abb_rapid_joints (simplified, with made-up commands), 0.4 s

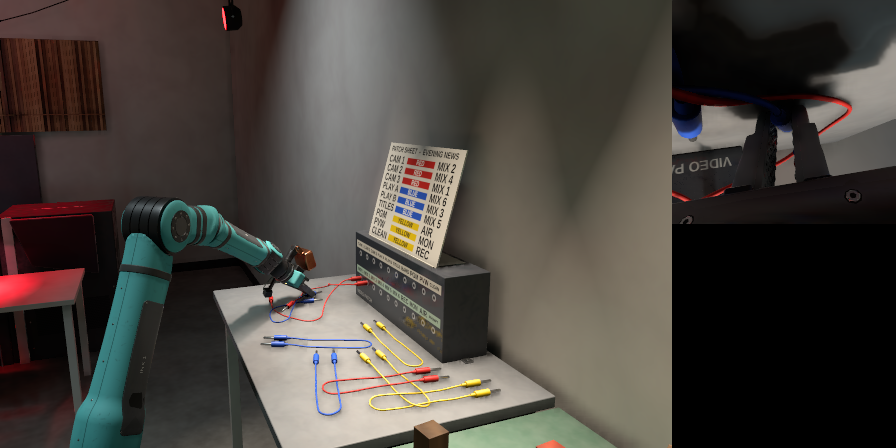R joints -62 21 95 -50 30 68, 560 770 16, 63 38 -68, -52 86 0, 13. Camera 390 -941 604, 15 97 -20, 99 -15 -1
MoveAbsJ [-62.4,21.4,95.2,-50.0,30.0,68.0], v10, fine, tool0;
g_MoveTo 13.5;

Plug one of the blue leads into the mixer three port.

MoveAbsJ [-62.4,20.2,93.1,-45.9,32.2,63.3], v80, fine, tool0;
g_MoveTo 0.0;
